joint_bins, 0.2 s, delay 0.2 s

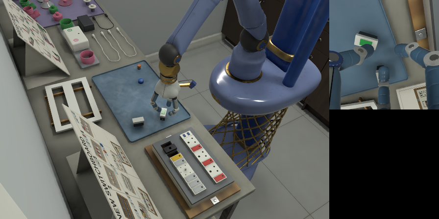R joints 5 24 13 113 -7 44 -27, 478 41 98, 0 1 -100, 78 62 1, 35, tips 0 -25 147, 22 12 146, -22 12 147. Torso joints 523. Base. Camera 891 677 927, -36 -57 -74, -87 49 5

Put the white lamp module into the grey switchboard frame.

136 132 129 134 125 120 110 63 128 128 128 128 128 128 128 128 128 128 128 128 128
